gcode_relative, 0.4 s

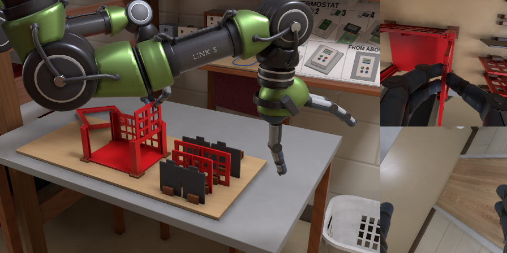R 592 -319 279, 59 -11 -80, 79 -15 60, 126, tips 0 -75 146, 12 74 147, -12 74 147. L 453 193 200, -9 9 -99, 58 -80 -13, 0, tips 0 9 143, 12 -7 146, -12 -6 146. Base. Camera 122 -867 626, 35 84 -41, 92 -39 -1

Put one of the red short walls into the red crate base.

T2 G91 G1 X-1.4 Y0.0 Z-55.4
